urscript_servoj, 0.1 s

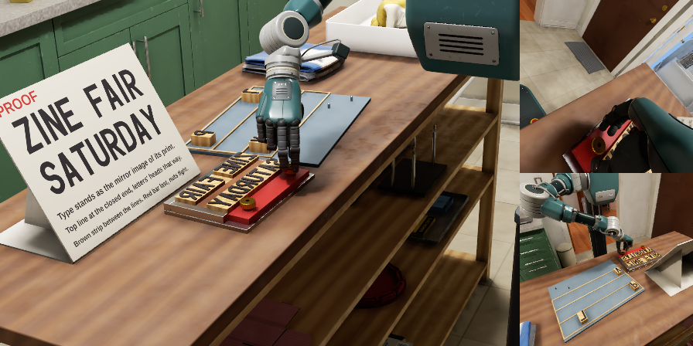R joints 85 40 -116 113 108 -38 -57, 359 -6 52, 0 0 -100, -37 93 1, 38, tips 15 20 124, 24 72 126, 6 73 125, -10 40 66, -21 39 59. Torso joints 779. Base. Camera -291 1236 664, 45 -79 -41, -88 -48 -5
servoj([1.4906, 0.7056, -2.0325, 1.9776, 1.8848, -0.6623, -0.9934])
rq_move(155)
set_thumb([0.015, 0.020, 0.124])
set_index([0.024, 0.072, 0.126])
set_middle([0.006, 0.073, 0.125])
set_ring([-0.010, 0.040, 0.066])
set_little([-0.021, 0.039, 0.059])
set_torso([0.779])
set_base([0.000, 0.000, 0.0000])

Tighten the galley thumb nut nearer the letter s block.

servoj([1.4868, 0.7029, -2.0335, 1.9750, 1.8818, -0.6593, -0.9930])
rq_move(167)
set_thumb([0.015, 0.023, 0.124])
set_index([0.023, 0.071, 0.125])
set_middle([0.006, 0.071, 0.125])
set_base([0.000, 0.000, -0.0005])
